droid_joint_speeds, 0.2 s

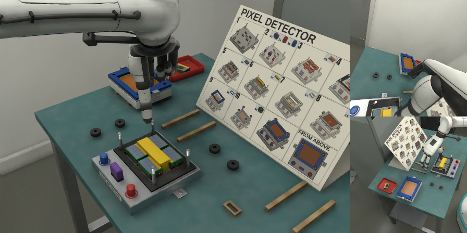R joints 13 1 101 15 73 -91, 580 8 137, 0 0 -100, 70 71 0, 124, tips 22 -4 178, 34 142 179, 9 140 178, -14 57 92, -30 56 83. Torso joints 355. Base. Camera 68 -517 611, 61 52 -59, 64 -77 -2

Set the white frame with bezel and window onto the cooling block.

[-0.35, 0.00, -0.01, -0.13, -0.63, 1.18, 0.05, 0.000, -0.019, -0.007, 0.000, 0.000, 0.000, 0.000, 0.008, 0.000, -0.002, 0.000, 0.008, 0.000, -0.002, 0.008, 0.000, 0.000, 0.000, 0.00]
